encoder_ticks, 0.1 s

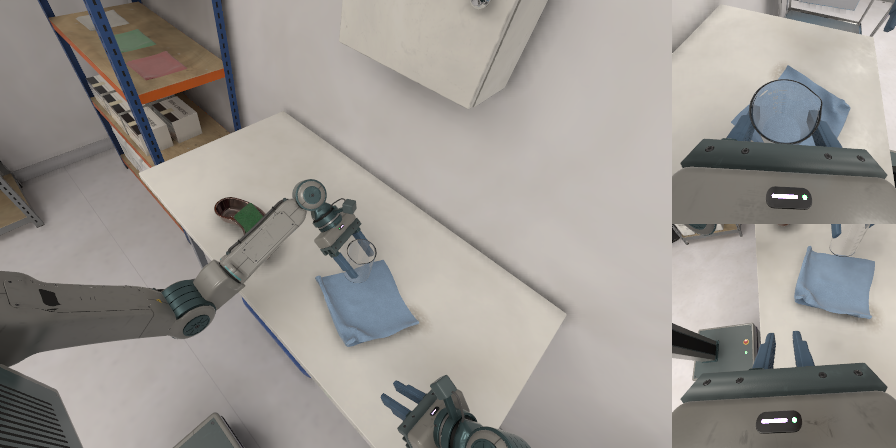R joints 22 20 108 72 -110 -54, 533 -203 126, 3 71 -71, 100 -5 0, 24. L joints 38 -4 76 47 -96 -64, 710 42 104, 15 -77 -62, -98 -19 0, 69. Torso joints 814. Camera 312 -197 793, 49 41 -77, 71 -70 8
2297,2277,3281,2865,798,1429,24,2484,2002,2914,2584,956,1320,69,814

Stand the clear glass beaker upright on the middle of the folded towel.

2297,2277,3281,2864,798,1429,24,2478,1942,2898,2544,941,1282,65,814
